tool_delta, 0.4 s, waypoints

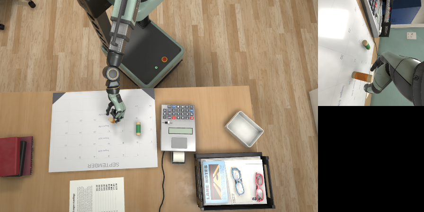R -242 1121 181, -51 59 -63, 78 -1 -63, 29, tips 15 17 124, 15 78 126, 6 44 73, -10 40 65. Camera 1943, 0 98 21, 100 0 0

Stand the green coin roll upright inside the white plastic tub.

R487525450483510487500t500500500i500499500m500500501r500500500
